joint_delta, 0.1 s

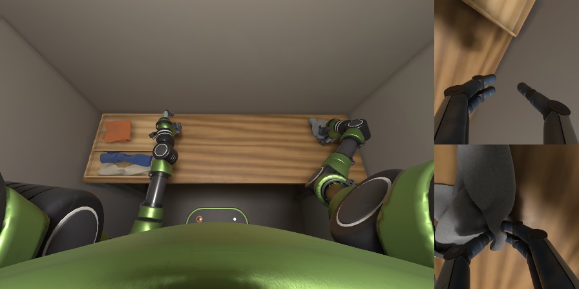R joints 43 22 58 38 -61 111, 522 -554 27, 1 0 -100, -98 -21 -1, 4, tips 0 -23 144, 12 -1 145, -12 -2 145. L joints -6 -17 106 103 17 97, 556 201 161, 74 -8 -67, 64 38 66, 35, tips 0 27 145, 12 -26 146, -12 -26 146. Torso joints 795. Base. Head 0 66. Camera 93 -2 918, 41 0 -91, 0 -100 0

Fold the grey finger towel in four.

R499491551486467530496t500524490i500483490m500481488 L500500500499500501499t500500500i500499500m500500500 B500500500 E500500
